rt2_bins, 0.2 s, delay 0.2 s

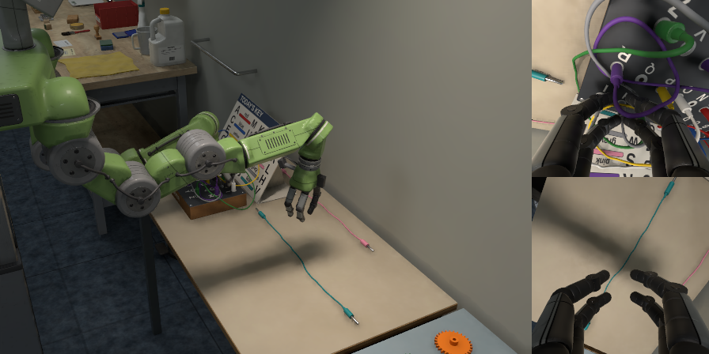R 656 -180 171, -6 10 -99, 86 51 0, 28, tips 19 -22 146, 18 22 147, -18 22 147, -18 -22 147. L 600 219 83, 34 21 -92, -47 88 3, 12, tips 18 14 147, 18 -14 147, -18 -6 147, -18 12 147. Base. Camera -60 -1360 1051, 40 78 -49, 89 -45 1

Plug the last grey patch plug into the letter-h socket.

0 128 128 128 128 128 128 198 128 128 128 128 128 128 128 128 128 128 128 128 127 127 141 127 129 130 208 128 129 127 128 128 128 128 125 127 128 129 127 128 128 128
